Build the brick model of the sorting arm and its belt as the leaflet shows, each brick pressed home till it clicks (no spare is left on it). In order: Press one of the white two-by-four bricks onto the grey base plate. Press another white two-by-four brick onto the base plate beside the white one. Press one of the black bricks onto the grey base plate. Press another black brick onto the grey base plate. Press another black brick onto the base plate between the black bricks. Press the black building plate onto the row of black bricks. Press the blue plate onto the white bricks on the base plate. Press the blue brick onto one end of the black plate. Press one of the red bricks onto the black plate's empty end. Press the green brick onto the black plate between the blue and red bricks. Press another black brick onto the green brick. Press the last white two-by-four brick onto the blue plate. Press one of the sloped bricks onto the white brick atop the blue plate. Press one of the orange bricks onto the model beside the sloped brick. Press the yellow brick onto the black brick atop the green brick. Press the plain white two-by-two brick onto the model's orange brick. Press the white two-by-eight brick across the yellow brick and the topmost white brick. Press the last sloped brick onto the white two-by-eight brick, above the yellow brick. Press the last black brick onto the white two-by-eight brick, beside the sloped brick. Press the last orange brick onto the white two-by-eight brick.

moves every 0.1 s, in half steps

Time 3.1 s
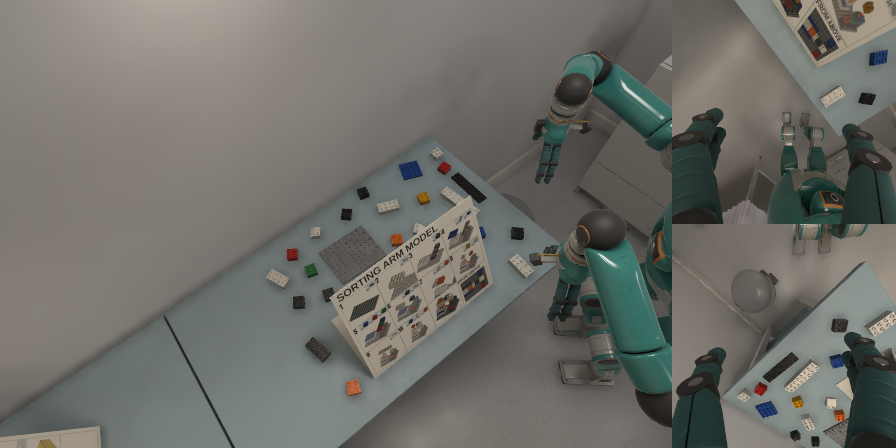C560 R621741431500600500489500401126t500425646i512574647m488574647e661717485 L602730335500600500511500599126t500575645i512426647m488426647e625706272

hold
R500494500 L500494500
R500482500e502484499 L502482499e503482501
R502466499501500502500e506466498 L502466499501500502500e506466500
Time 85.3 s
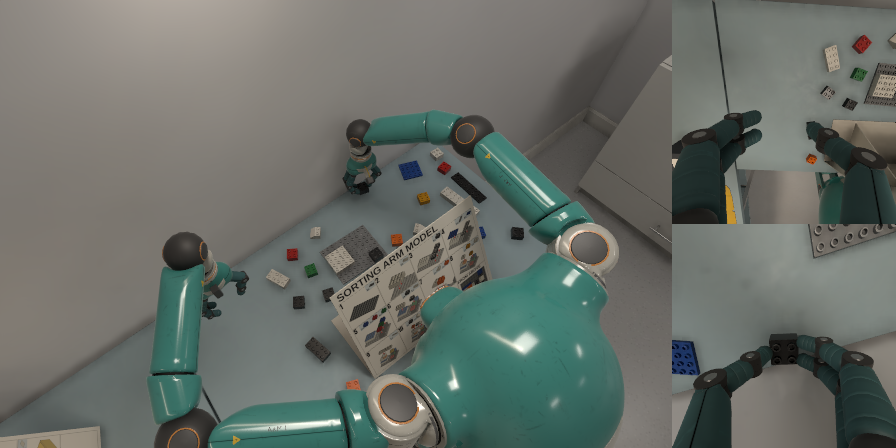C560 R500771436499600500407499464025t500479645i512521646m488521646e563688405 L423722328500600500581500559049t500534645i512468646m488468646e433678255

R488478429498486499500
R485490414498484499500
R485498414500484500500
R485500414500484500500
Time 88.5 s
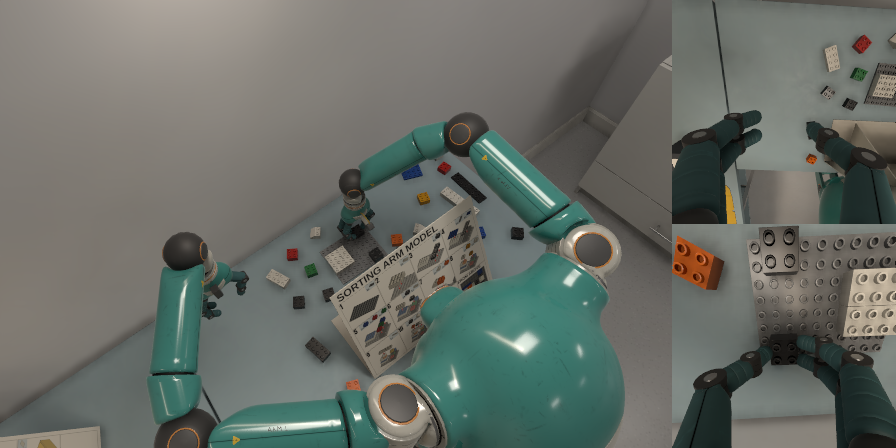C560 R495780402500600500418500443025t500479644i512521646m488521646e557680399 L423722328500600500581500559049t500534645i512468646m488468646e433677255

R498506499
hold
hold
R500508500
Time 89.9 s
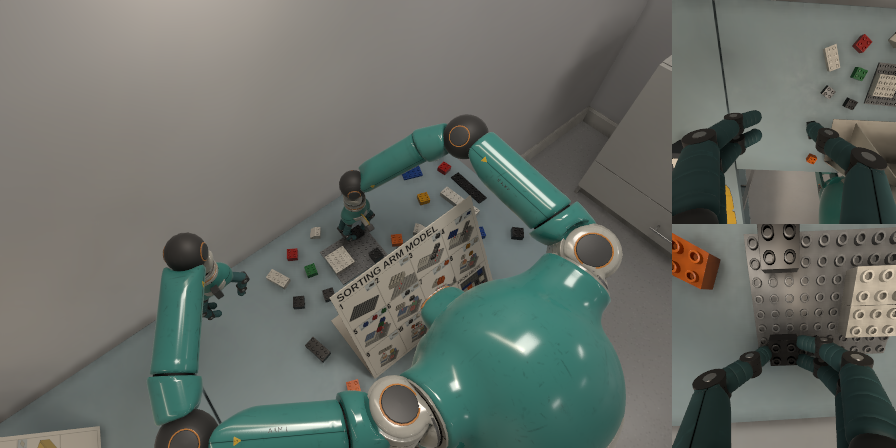C560 R494781402499600500418500443025t500478644i512521645m488520645e557681399 L424723327500600500581500559049t500534645i512468646m488468646e433677255

R500516500
R500510500
R500506500
R500502500t500520492i500485495m500485495
R500500500t500507498i500495499m500495499
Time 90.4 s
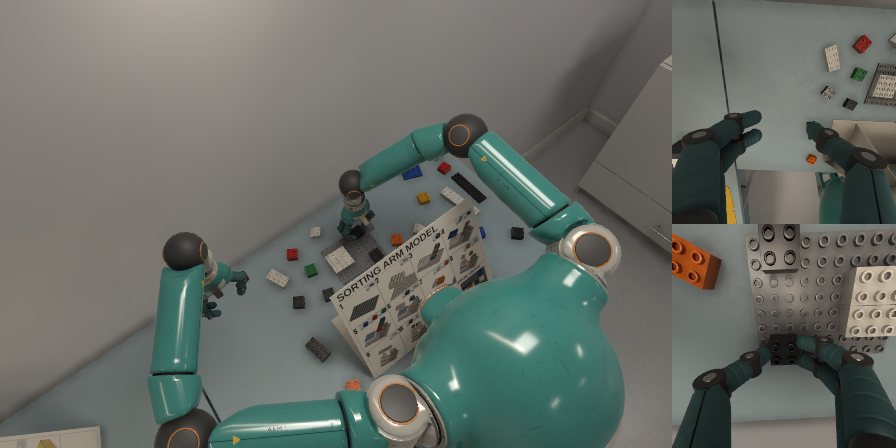C560 R494781402500600500418500443026t500478644i512521646m488521646e557681399 L423723328500600500581500559049t500534645i512468646m488468646e433678255

Rt500499500i500501500m500501500
Rt500498500i500502500m500502500
Rt500497500i500503500m500503500
Rt500496500i500504500m500504500
Rt500493500i500507500m500507500
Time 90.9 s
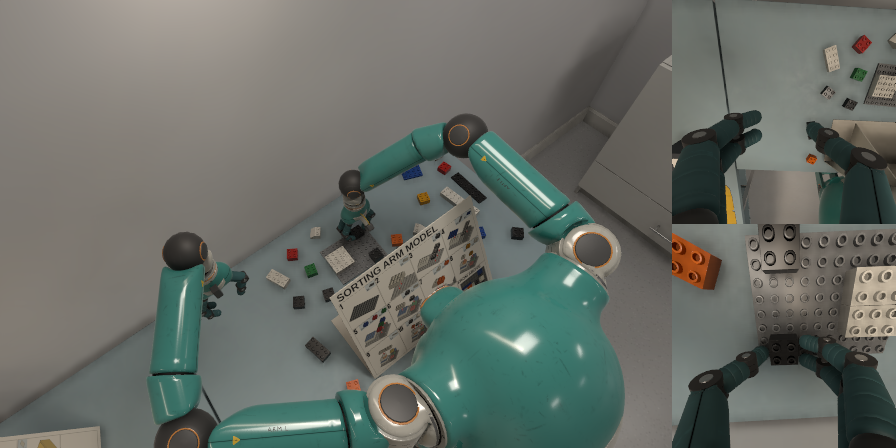C560 R494781402500600500418500443034t500474645i512525646m488525646e557681399 L423722328500600500581500559049t500534645i512468646m488468646e433677255

hold
Rt500496501i500504501
hold
Rm500501501
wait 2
R500488500
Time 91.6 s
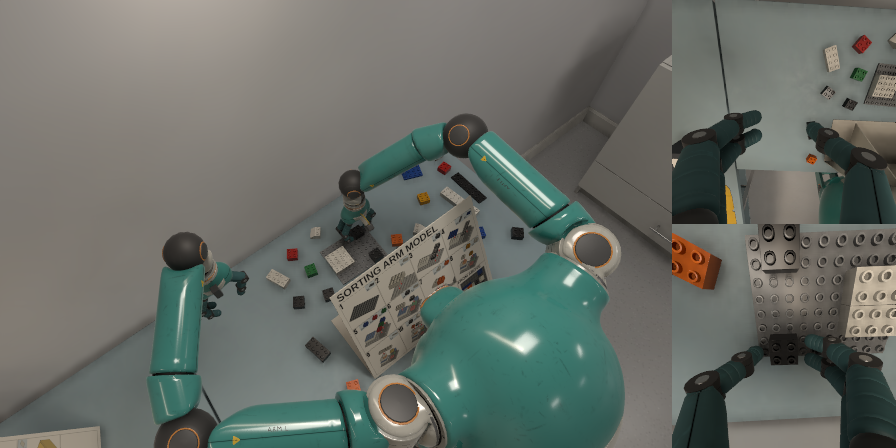C560 R494781402500600500418500443045t500468646i512530647m488531647e557681399 L423722328500600500581500559049t500534645i512468646m488468646e433677255

R498474499500498500500
R492466491500492500500
R486468479500484500500
R477480468500474500500
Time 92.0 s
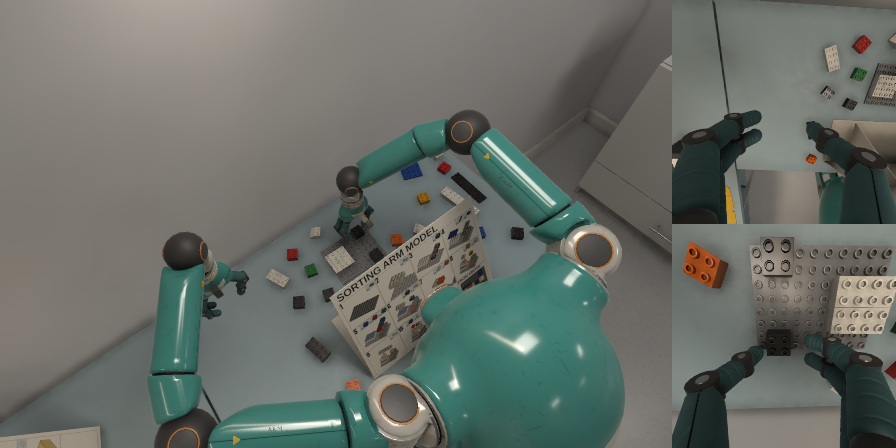C560 R493774400500600500421500438045t500468646i512530647m488531647e557677398 L423722328500600500581500559049t500534645i512468646m488468646e433677255

R472492461500468500500
R468498459500466500500
R468500459500466500500
R467500458500466500500
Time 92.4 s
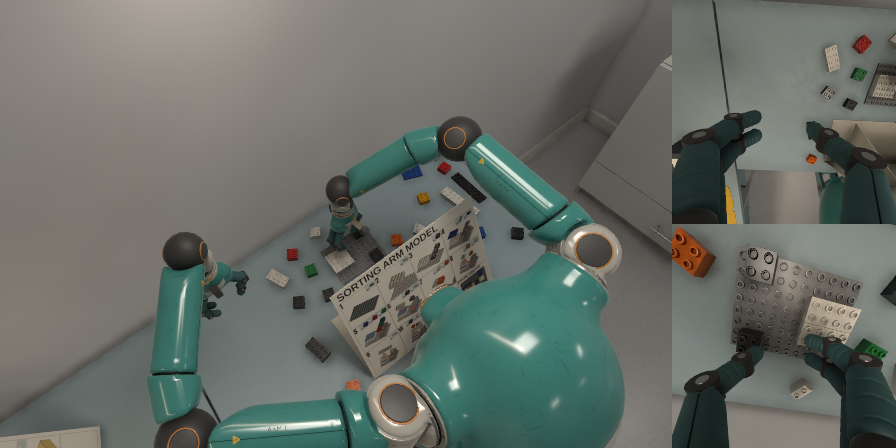C560 R486773391500600500439500421045t500468646i512530647m488531647e552678395 L423723328500600500581500559049t500534645i512468646m488468646e433677255

R467500460500466500500
R467500458500464500500
R471502456500464500500
R475500454500464500500
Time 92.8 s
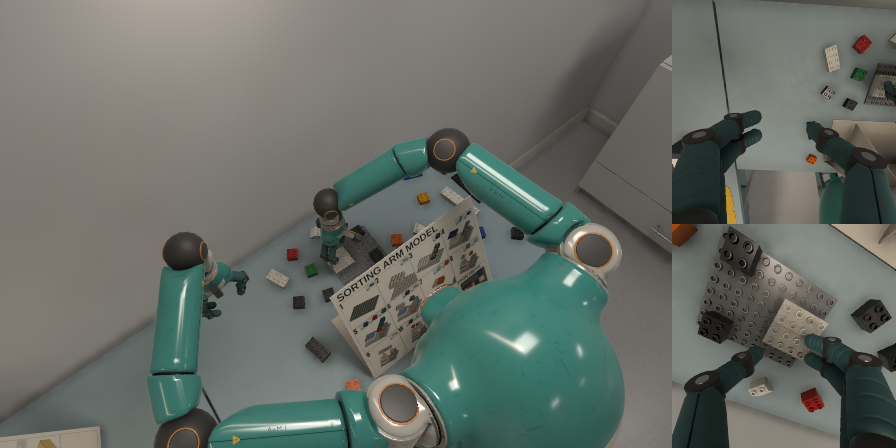C560 R480773383500600500459500409045t500468646i512530647m488531647e546681390 L423722328500600500581500559049t500534645i512468646m488468646e433677255

R480498453500466500500
R486496449500466500500
R490498447500464500500
R491496448499464502500
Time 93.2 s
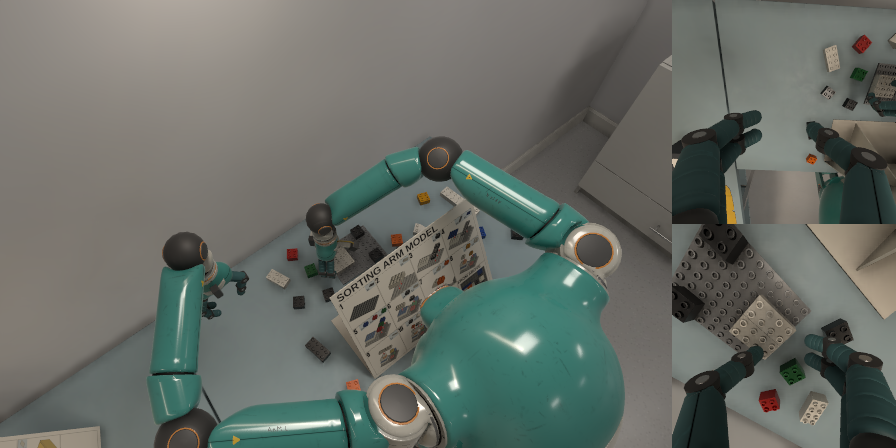C560 R476773372500600500485500401045t500468646i512530647m488531647e542682385 L423722328500600500581500559049t500534645i512468646m488468646e433677255

R491496448499466502500
R493496452500468500500
R493498452500468500500
R494498458500472500500
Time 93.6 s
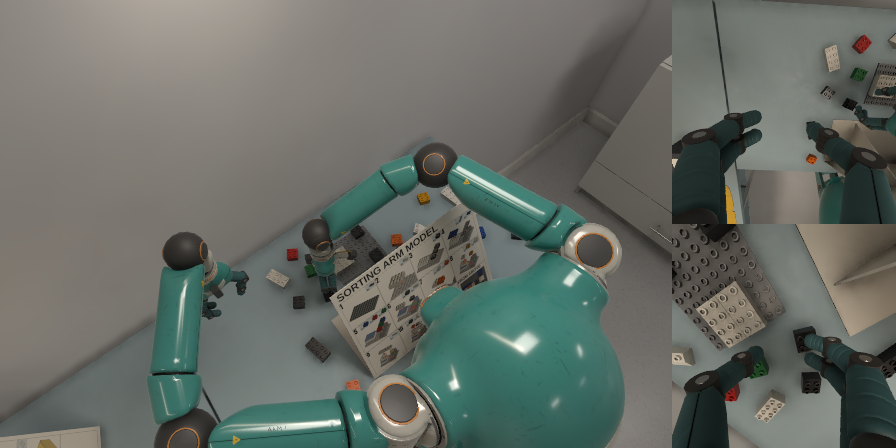C560 R474772360500600500514500401045t500468646i512530647m488531647e539682381 L423722328500600500581500559049t500534645i512468646m488468646e433677255

R496500462500476500500
R497506470500480500500
R498512476500484500500
R500514487
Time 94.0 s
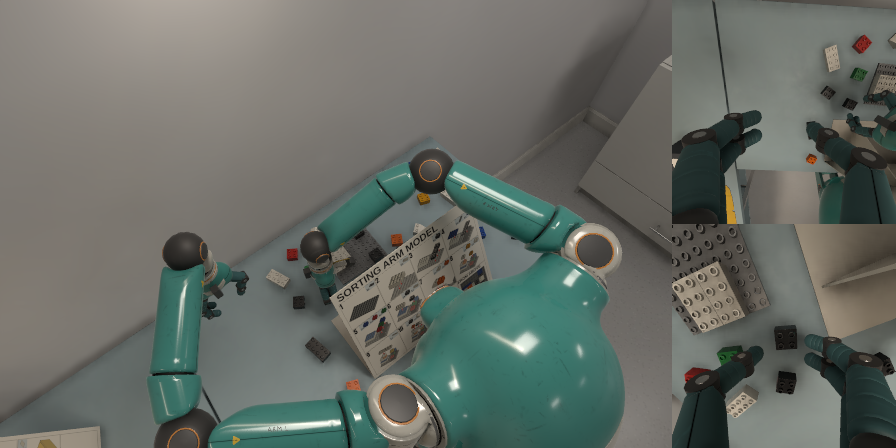C560 R473773353500600500529500404045t500468646i512530647m488531647e537683378 L423723328500600500581500559049t500534645i512468646m488468646e433677255

R500512497
R500510500
R500508500
hold
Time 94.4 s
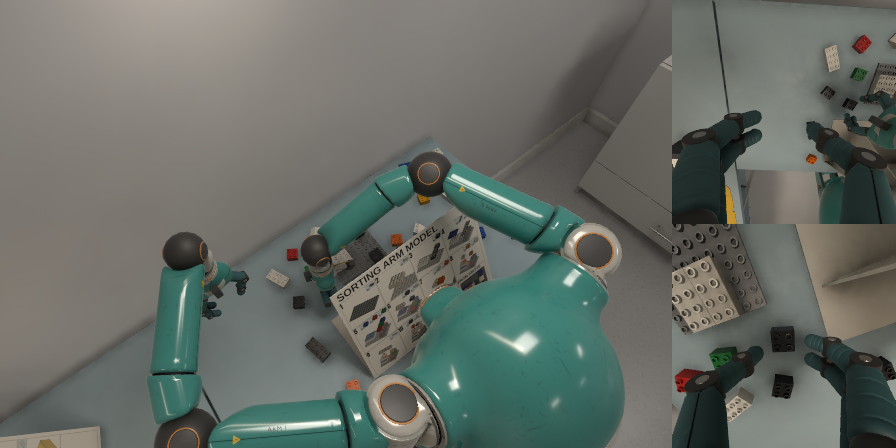C560 R473775353500600500529500404045t500468646i512530647m488531647e536684378 L423723328500600500581500559049t500534645i512468646m488468646e433677255

hold
hold
R500510500
R500518500
R500524500500498500500
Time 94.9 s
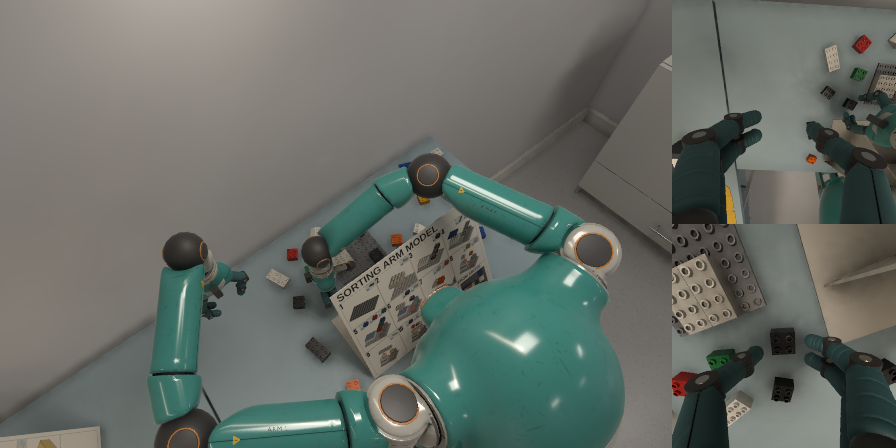C560 R473777353500600500529500404045t500468646i512530647m488531647e536686378 L423723328500600500581500559049t500534645i512468646m488468646e433677255

R500524500
R502520501
R500514503
R500512500
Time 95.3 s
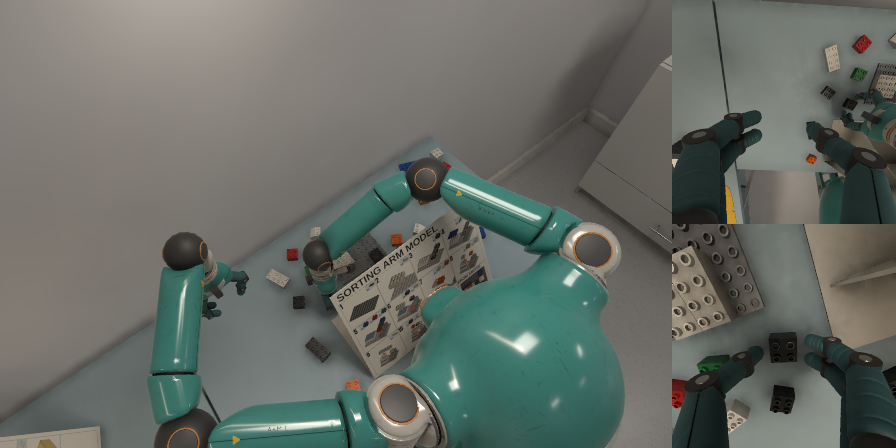C560 R473781353500600500530500405045t500468646i512530647m488531647e535688377 L423723328500600500581500559049t500534645i512468646m488468646e433677255

R500510500
R500506500
hold
hold
Rt500505500i500495500m500495500
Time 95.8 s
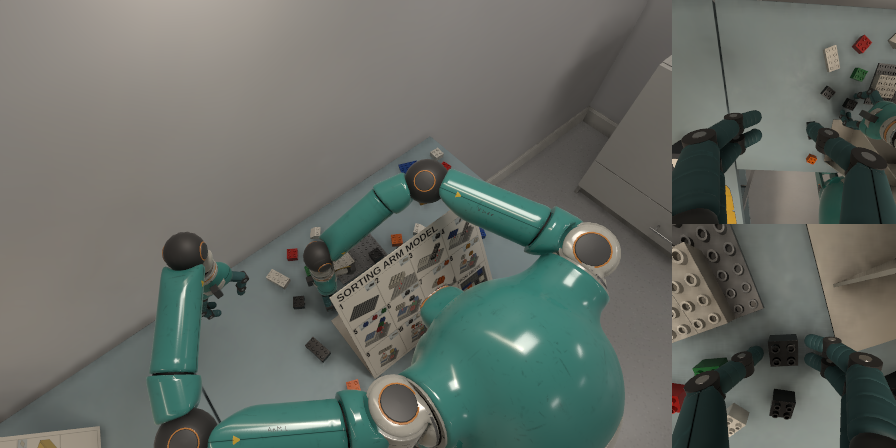C560 R474783353500600500530500405045t500468646i512530647m488531647e535689377 L423723328500600500581500559049t500534645i512468646m488468646e433677255

Rm500494500
Rt500506500i500495500
Rt500506500i500495500m500494500
Rt500506500i500495500m500494500
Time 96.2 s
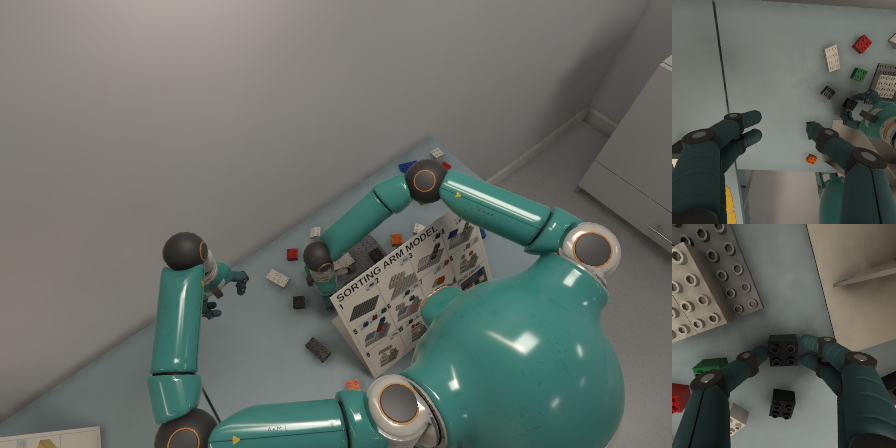C560 R474783353500600500530500405033t500475646i512525647m488525647e535689377 L423723328500600500581500559049t500534645i512468646m488468646e433677255

Rt500506500i500495500m500494500
Rt500501500i500494500m500499500
Rt500510496i500492497m500492497
Rt500521491i500485494m500484494
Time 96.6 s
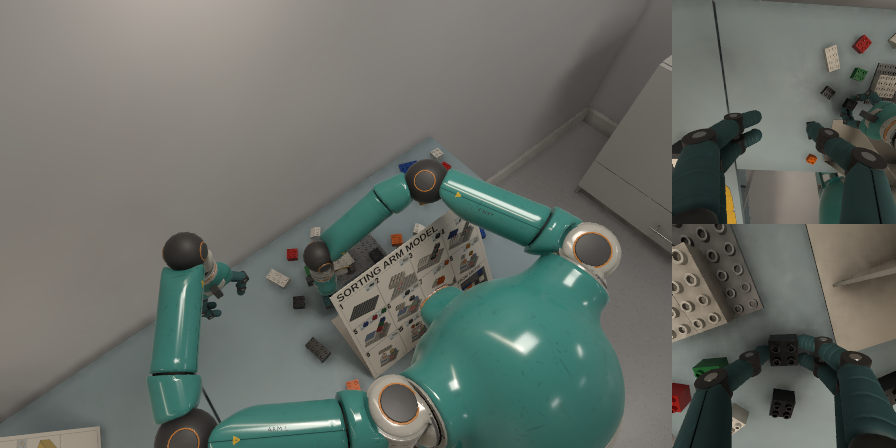C560 R474783353500600500530500405028t500477646i512522647m488522647e535689377 L423723328500600500581500559049t500534645i512468646m488468646e433677255

Rt500529486i500479491m500478491
hold
hold
R500486500m500478492
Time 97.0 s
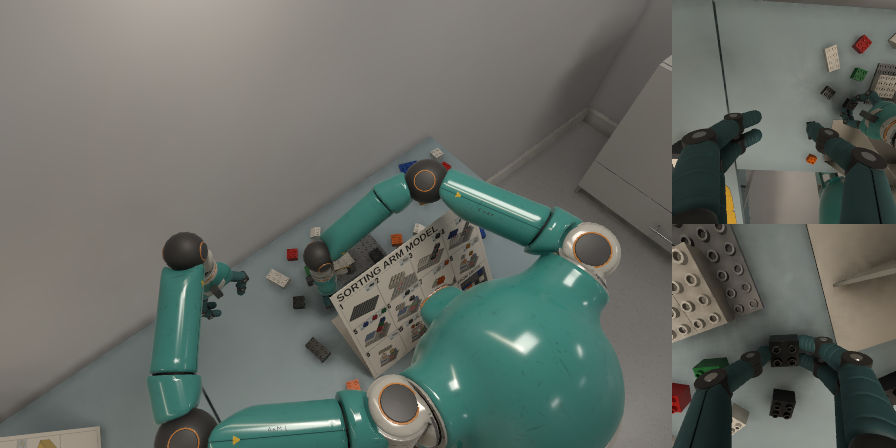C560 R473783353500600500530500405025t500479645i512521646m488521647e535689377 L423723328500600500581500559049t500534645i512468646m488468646e433677255

R500470500
R500454500
R502448504500504500500
R510454517500516500500
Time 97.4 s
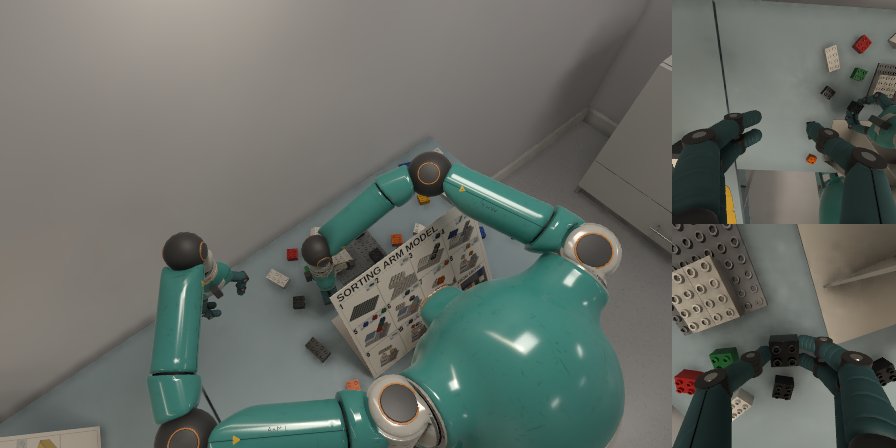C560 R474774353499600500529500404025t500479645i512521646m488521647e537683378 L423722328500600500581500559049t500534645i512468646m488468646e433677255

R520468530498528499500
R527484538498534499500
R528496539500534500500
R527500538501536498500e520478520
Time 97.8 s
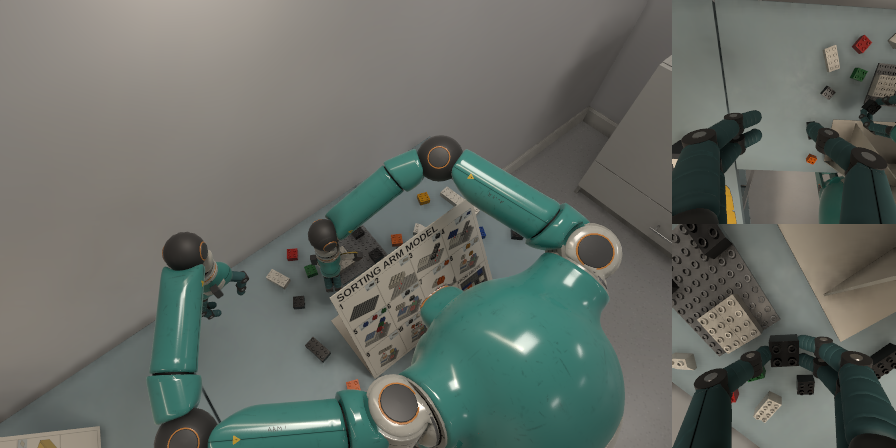C560 R479770360499600500506500400025t500479645i512521646m488521647e542678384 L423723328500600500581500559049t500534645i512468646m488468646e433677255

R527502538501536498500 Le501496498
R525502536500534500500
R524494538500534500500
R530504537498536499500
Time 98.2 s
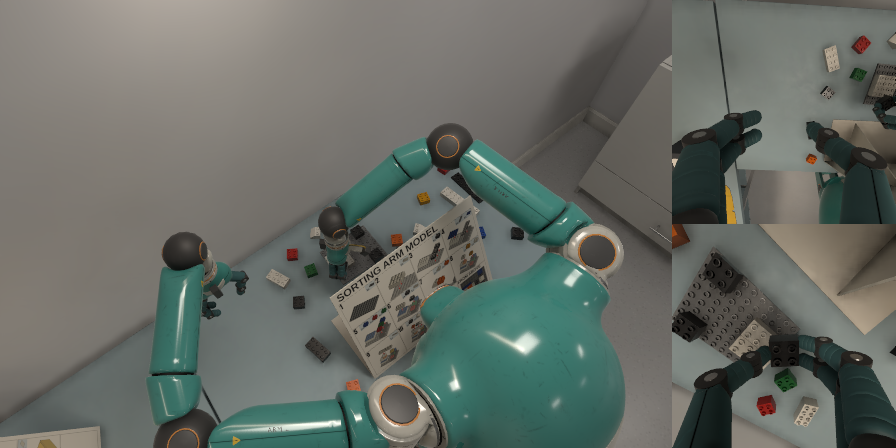C560 R484770369500600500480500402025t500479645i512521646m488521647e546674388 L423722328500600500581500559049t500534645i512468646m488468646e433677255

R527498538500536500500
R525498536500536500500
R525500536500534500500
R527500538500534500500
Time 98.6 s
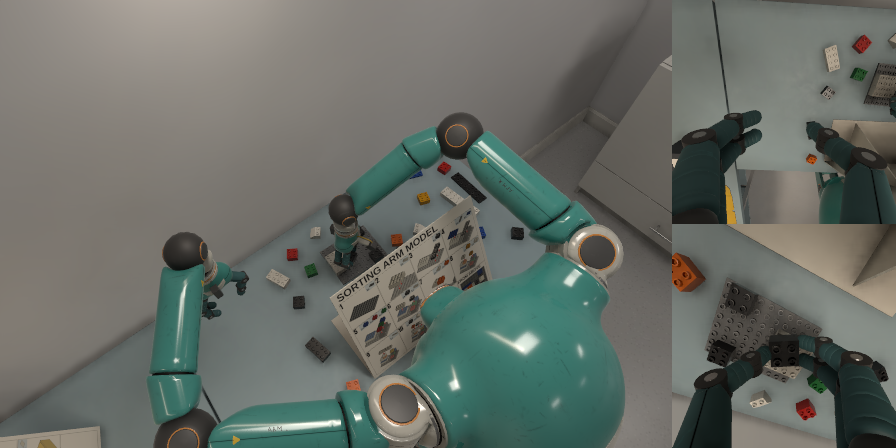C560 R490769377500600500454500411025t500479645i512521646m488521647e552671392 L423723328500600500581500559049t500534645i512468646m488468646e433677255

R527500538500536500500
R527502538501536498500
R527502538500534500500
R527502538500534500500
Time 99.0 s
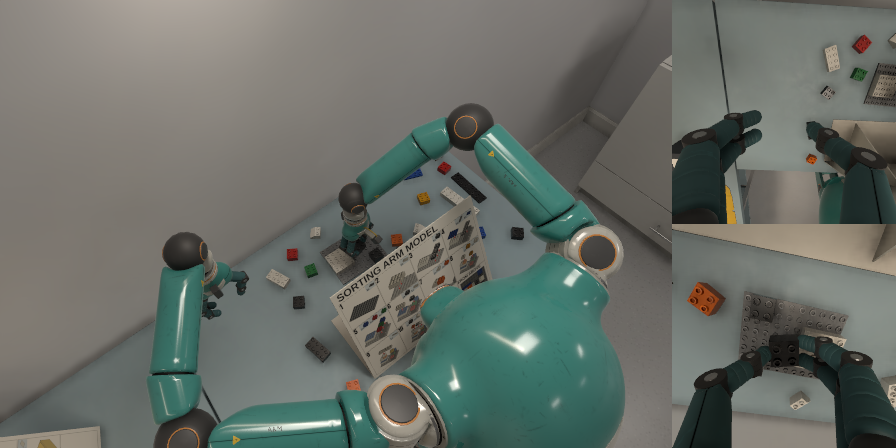C560 R496770385500600500432500426025t500479645i512521646m488521647e557669395 L423723328500600500581500559049t500534645i512468646m488468646e433677255

R525502536498532499500
R520512530498528499500
R515524524500522500500
R510534513500512500500
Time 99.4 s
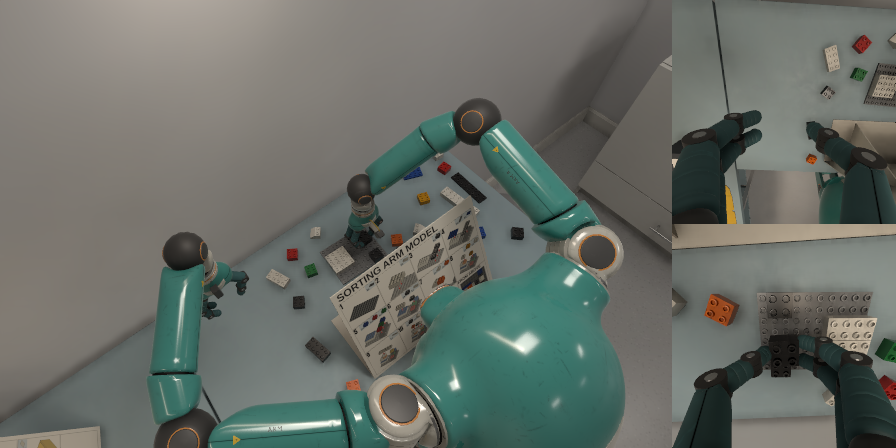C560 R501772391500600499418500442025t500479645i512521646m488521647e560669398 L423723328500600500581500559049t500534645i512468646m488468646e433677255

R504536505500504500500
R500530500
R500518500
R500510500
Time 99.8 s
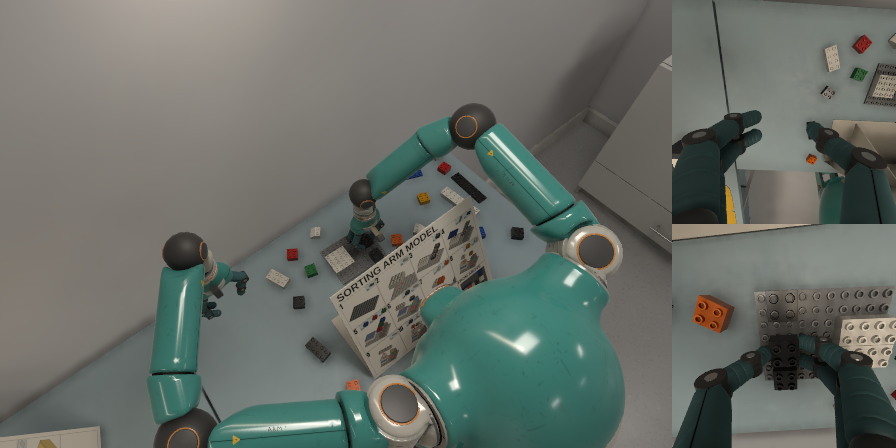C560 R501779392500600499417500444025t500479645i512521646m488521647e559673398 L423723328500600500581500559049t500534645i512468646m488468646e433677255

hold
R500502500
hold
hold
Rt500526488i500479492m500478491
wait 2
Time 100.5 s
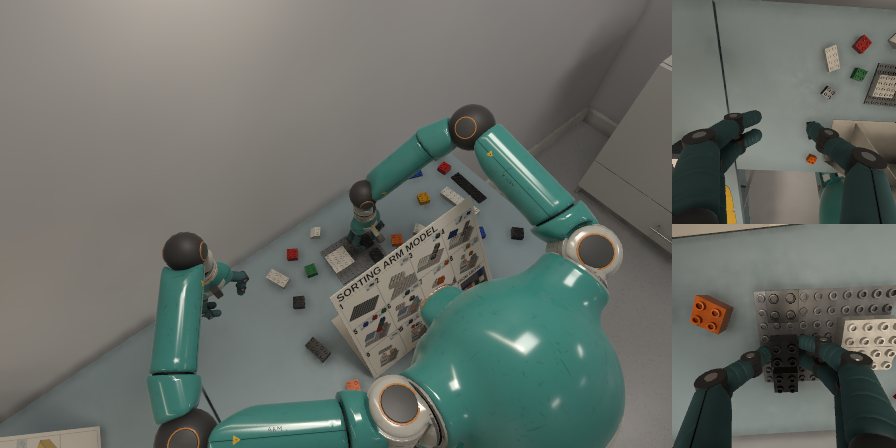C560 R501779392500600499417500444025t500479645i512521646m488521646e558673398 L423723328500600500581500559049t500534645i512468646m488468646e433677255

R501502498500502500500
hold
hold
R500502500
hold
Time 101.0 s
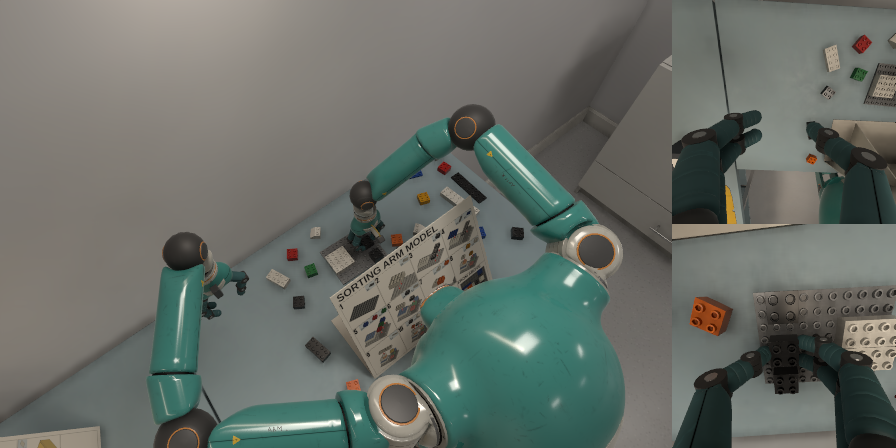C560 R501780392500600499417500444025t500479645i512521646m488521646e558673398 L423723328500600500581500559049t500534645i512468646m488468646e433677255

R498500499
hold
hold
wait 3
R500502500
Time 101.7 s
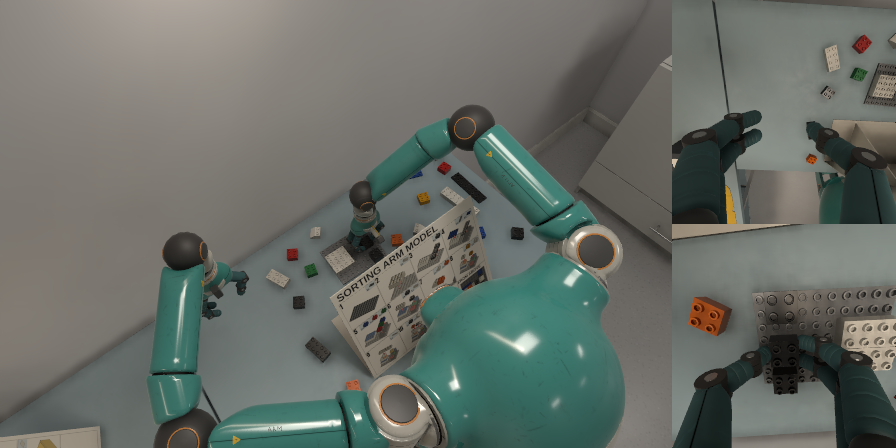C560 R501780392500600499417500444025t500479645i512521646m488521646e558673398 L423723328500600500581500559049t500534645i512468646m488468646e433677255

R502504501
R502506501
R500506500
hold
R500504500
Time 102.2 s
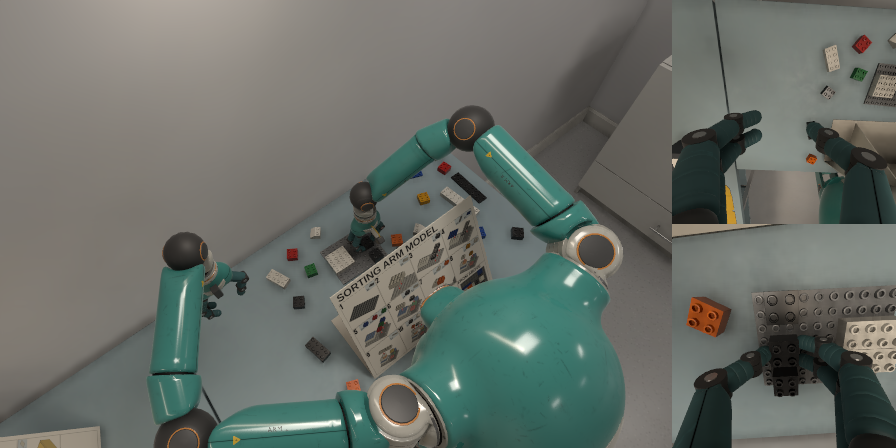C560 R501781392500600499417500444025t500479645i512521646m488521646e558674398 L423722328500600500581500559049t500534645i512468646m488468646e433677255

R500506500
hold
R500506500
R500508500
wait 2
R500510500
R500514500
R500516500
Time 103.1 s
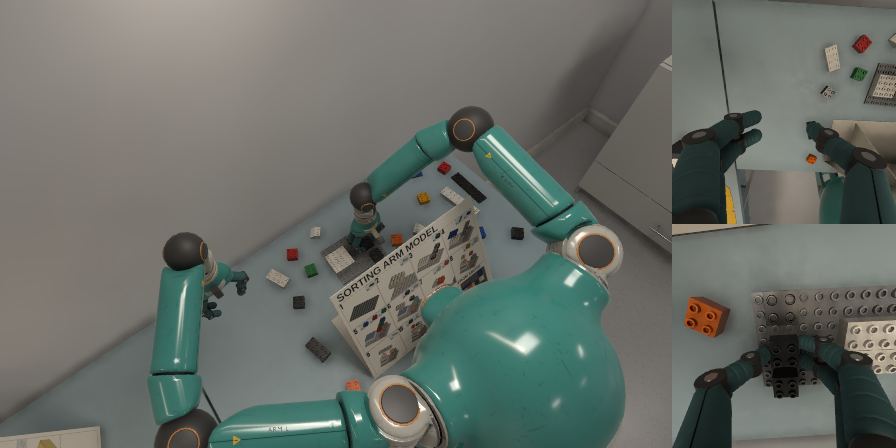C560 R501782392500600500417500444025t500479645i512521646m488521646e558675398 L423723328500600500581500559049t500534645i512468646m488468646e433677255

R500516500
R500518500
R500520500
hold
hold
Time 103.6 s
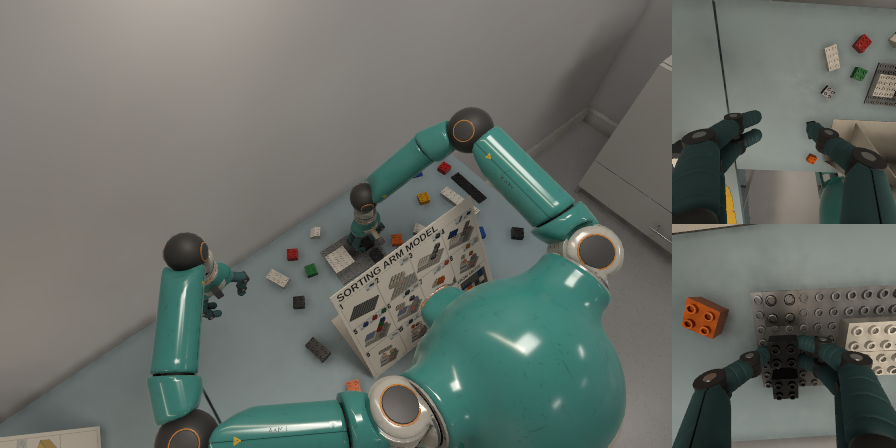C560 R501782392500600500417500444025t500478645i512520646m488520646e558675398 L424723327500600500581500559049t500534645i512468646m488468646e433677255

hold
R502514501500500500500
R502508501
R500502500
R501498498t500521492i500485495m500484495
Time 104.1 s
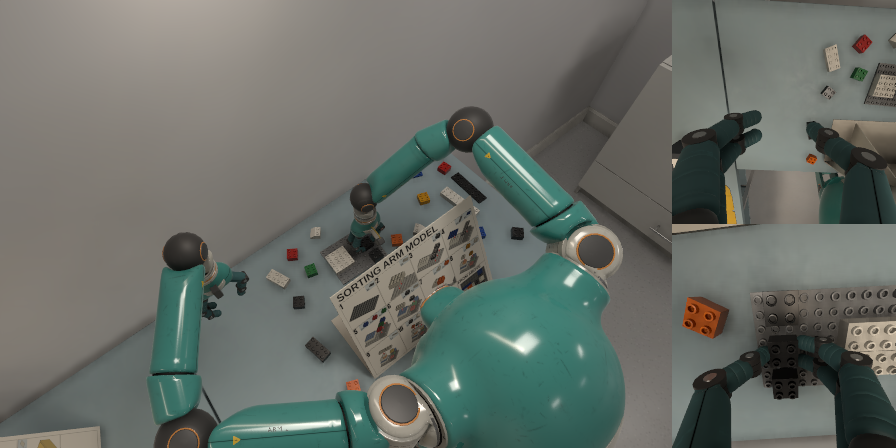C560 R501782392499600500417500444025t500478645i512521646m488520646e558674398 L423723328500600500581500559049t500534645i512468646m488468646e433677255

Rt500507498i500495499m500494499
Rt500499500i500501500m500501500
Rt500498500i500502500m500502500
Rt500497500i500503500m500503500
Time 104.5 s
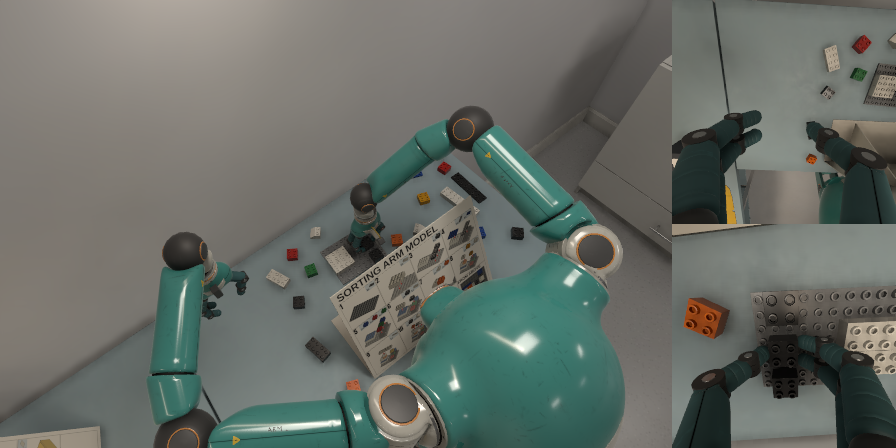C560 R501781392499600500417500444029t500476645i512523646m488522646e558674398 L423722328500600500581500559049t500534645i512468646m488468646e433677255

Rt500497500i500503500m500503500
R500500500
Rt500498500i500503500m500503500
Rt500498500m500503500
Ri500502500
hold
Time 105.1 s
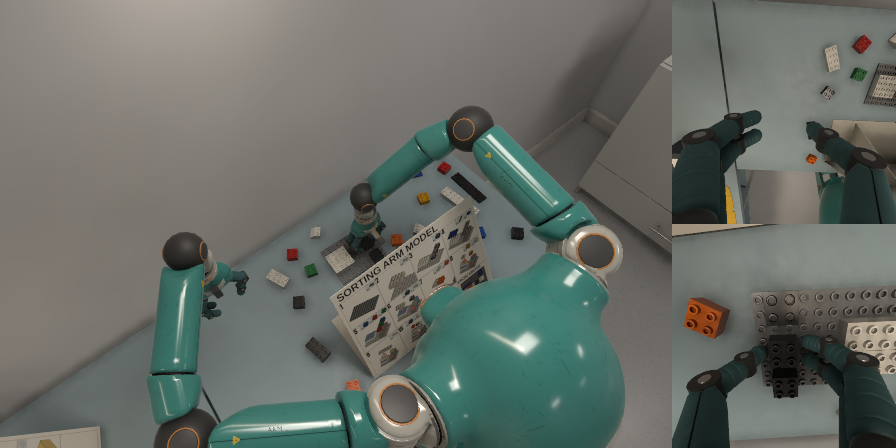C560 R501781392500600500417500444038t500472645i512527646m488527647e558674398 L423722328500600500581500559049t500534645i512468646m488468646e433677255

R500498500t500499500
R500494500t500504500i500496500m500496500
Rm500495500
Rt500504500i500496500m500495500
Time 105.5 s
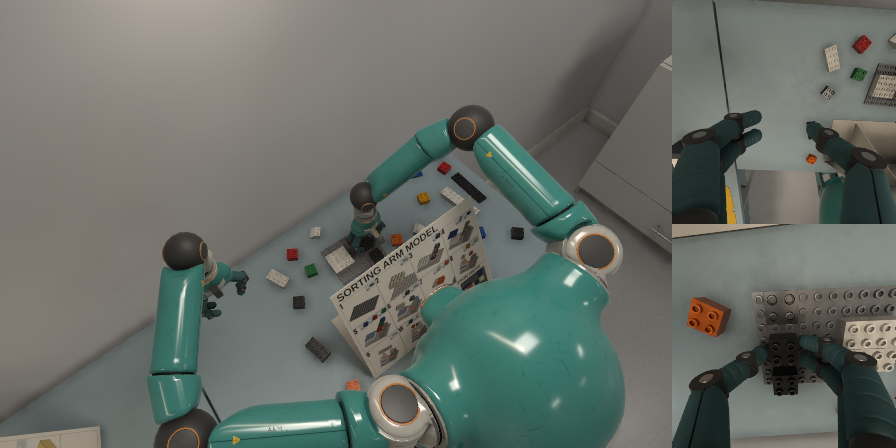C560 R501780392500600500417500444032t500475645i512524646m488524647e558673398 L423722328500600500581500559049t500534645i512468646m488468646e433677255

Rt500504500i500496500m500495500
Rt500504500i500496500m500495500
Rt500499500i500496500m500498500
Rt500505499i500497499m500496499
Rt500516495i500489497m500488496
Rt500526489i500483493m500481493
Rt500527488i500480493m500479492
Rt500527487i500479492m500478491
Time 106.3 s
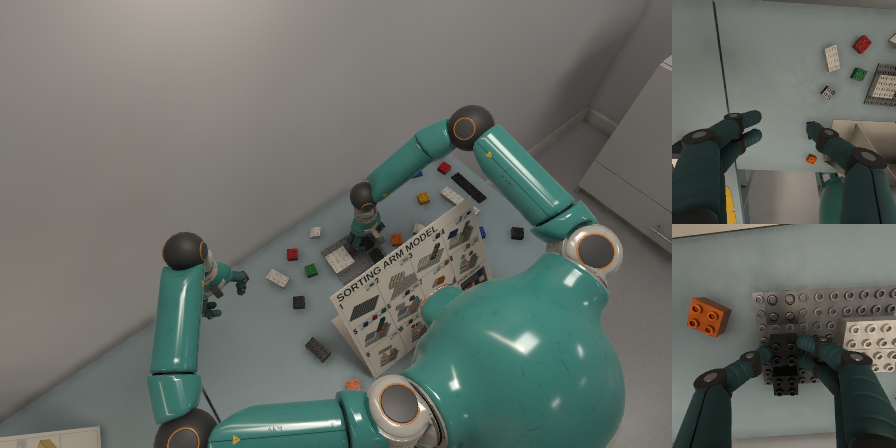C560 R501781392500600500417500444025t500478645i512521646m488521646e558674398 L423722328500600500581500559049t500534645i512468646m488468646e433677255

R500500500t500526488
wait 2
R500504500
R500508500
R500510500
R500514500
R500516500
R500518500
R500522500
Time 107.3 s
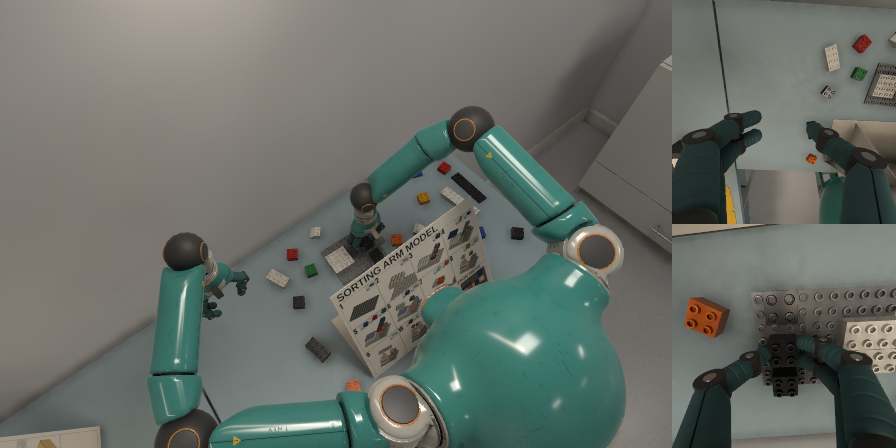C560 R501781392499600500417499444025t500478645i512520646m488520646e558674398 L424722327500600500581500559049t500534645i512468646m488468646e433677255

R499524502
hold
hold
R500524503
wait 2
R502518501
R502512501
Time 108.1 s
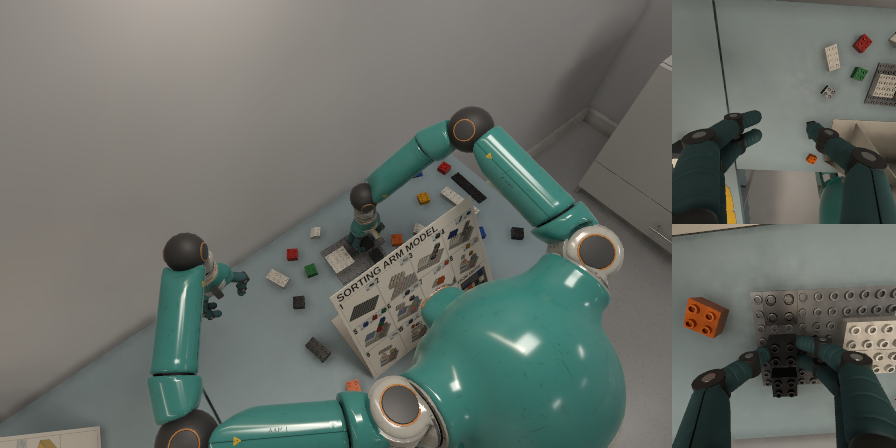C560 R501781392499600500417499444025t500477644i512520645m488520645e558674398 L423723327500600500581500559049t500534645i512468646m488468646e433677255

R502506501
R502502501t500521492i500485495m500484495
R500502500t500507498i500495499m500494499
R500502500t500499500i500501500m500501500
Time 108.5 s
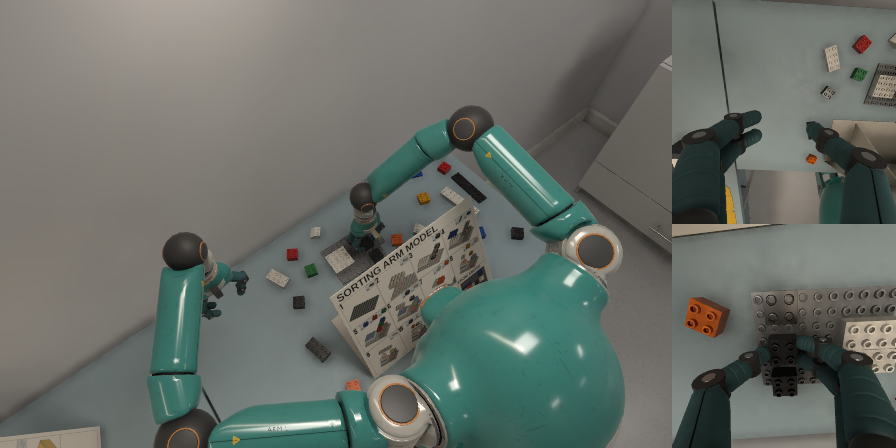C560 R501781392499600500417499444027t500477645i512521646m488520646e558674398 L423722328500600500581500559049t500534645i512468646m488468646e433677255

Rt500498500i500502500m500502500
Rt500497500i500503500m500503500
Rt500496500i500503500m500503500
Rt500493500i500507500m500508500
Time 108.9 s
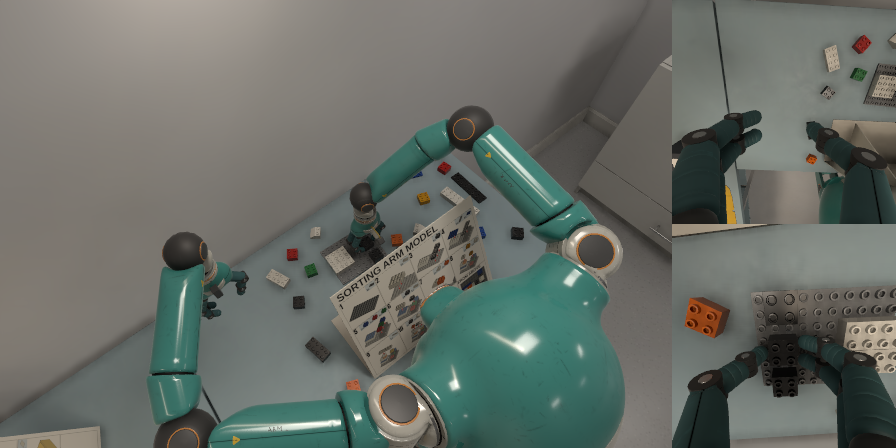C560 R501781392500600500417500444034t500473645i512524646m488524646e558674398 L423722328500600500581500559049t500534645i512468646m488468646e433677255

Rt500495500
Ri500506500
Ri500503501
Rt500499501
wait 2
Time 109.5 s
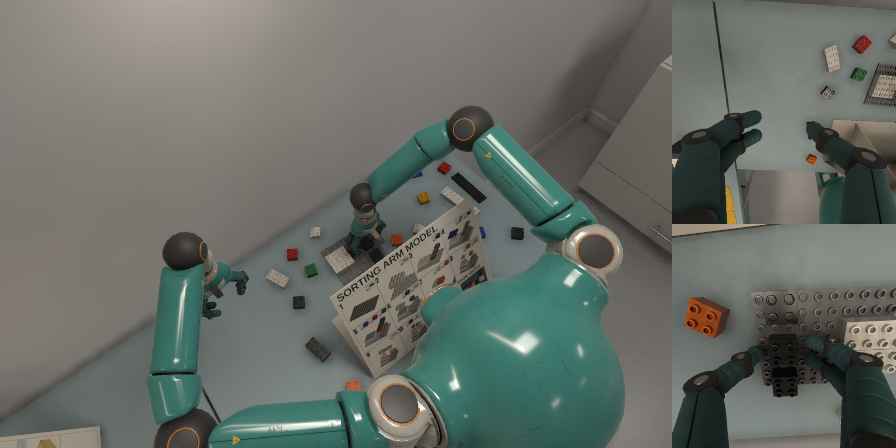C560 R501781392500600500417500444045t500468646i512531647m488530646e558674398 L423722328500600500581500559049t500534645i512468646m488468646e433677255

R502486501t500501500i500499500
R505472504
R517464510
R533468520
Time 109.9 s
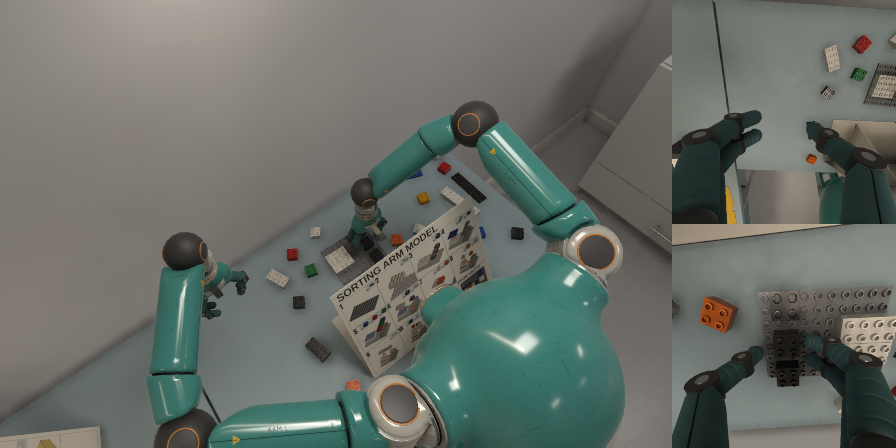C560 R503776393500600500417500444044t500469646i512530647m488530646e561670399 L423722328500600500581500559049t500534645i512468646m488468646e433677255

R555482534
R573496542
R580502550
R578500549
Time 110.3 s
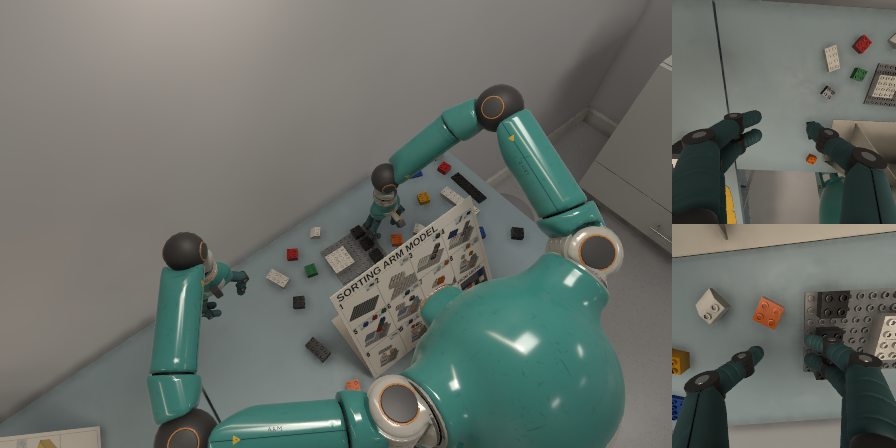C560 R517774401499600500417499444044t500469646i512530647m488530646e573666404 L423722328500600500581500559049t500534645i512468646m488468646e433677255

R578500549
R578500546
R579500544498498499500e579504521
R579500544e589516524
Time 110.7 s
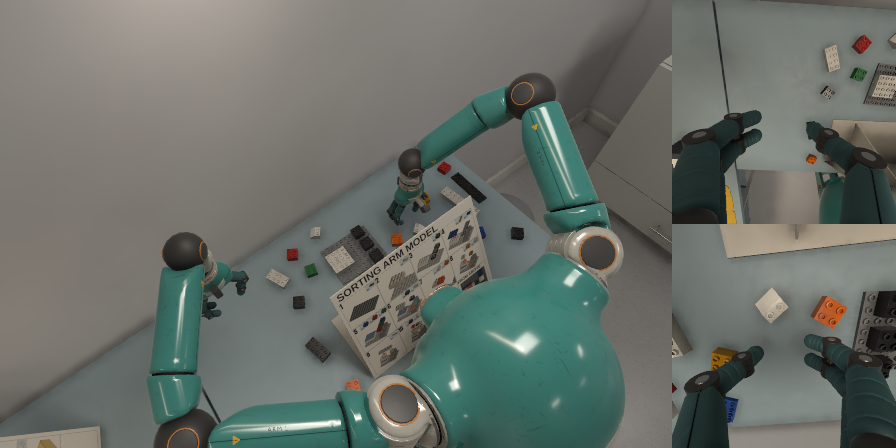C560 R534773411499600499417499444044t500469646i512530647m488530646e590665409 L423722328500600500581500559049t500534645i512468646m488468646e433677255

R578502546e596526522 Le500500500
R578504546501500498500e597532517
R574494548
R580508543
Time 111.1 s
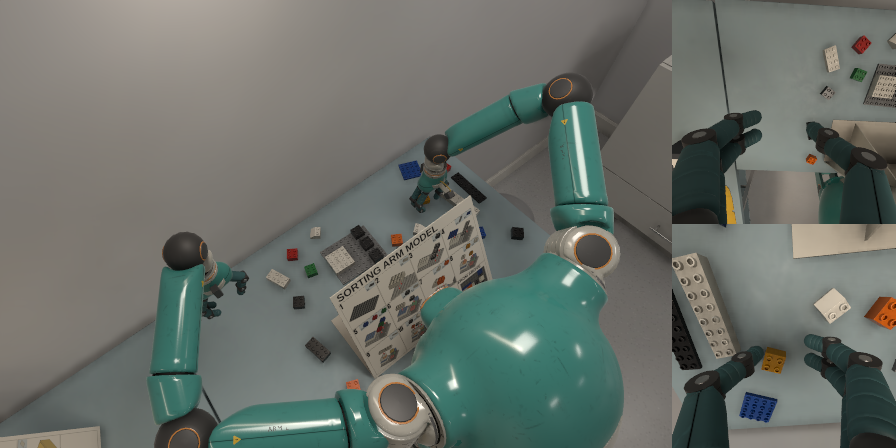C560 R551774421500600499417500444044t500469646i512530647m488530646e610670412 L423723328500600500581500559049t500534645i512468646m488468646e433678255

R575494546e582518494
R578500543 Le503492500
R578502543500498500500e570518487
R571496545
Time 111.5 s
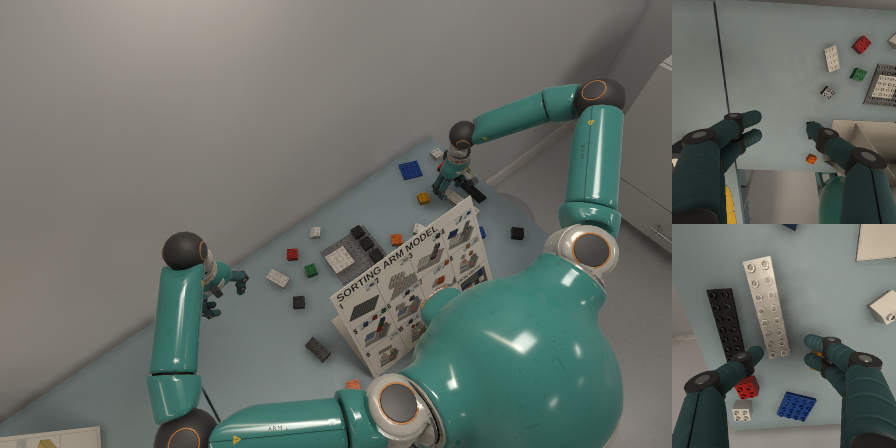C560 R567772431499600500418499443044t500469646i512530647m488530646e627673410 L423721328499600501581500559049t500534645i512468646m488468646e433677254

R570506537
R555496536
R548508526
R537512520
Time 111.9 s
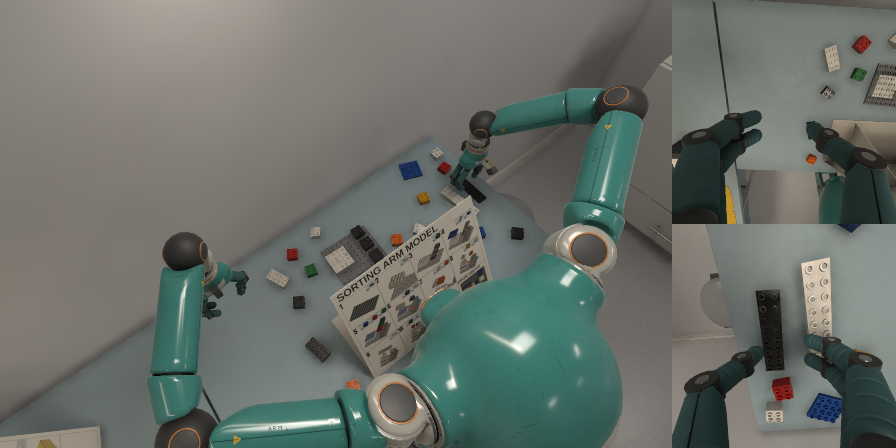C560 R581774438499600500418499443044t500469646i512530647m488530646e636676407 L423722328500600500581500559049t500534645i512468646m488468646e433678255

R520514513
R506514505
R502510501
R500506500
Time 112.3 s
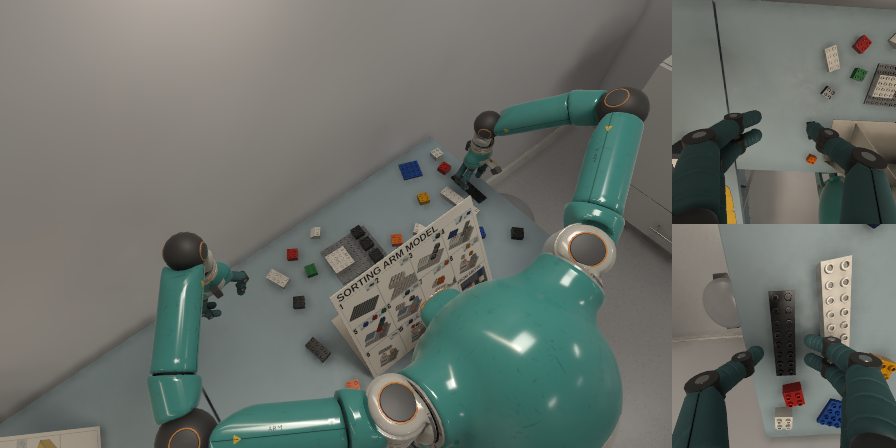C560 R583776440499600500418499443044t500469646i512530647m488530646e637677407 L423723328500600500581500559049t500534645i512468646m488468646e433678255

hold
hold
hold
R500510500e488494503 Le504488498
